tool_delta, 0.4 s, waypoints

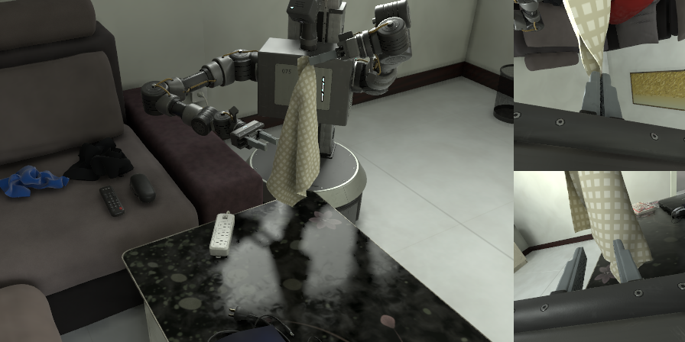R 39 828 1476, 70 -4 -72, -71 7 -70, 37. L 152 512 1361, -93 35 12, -24 -35 -90, 2. Camera 1026, 0 53 85, 100 0 0

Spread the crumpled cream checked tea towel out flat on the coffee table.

R487440575468515508500 L500500500500500500499
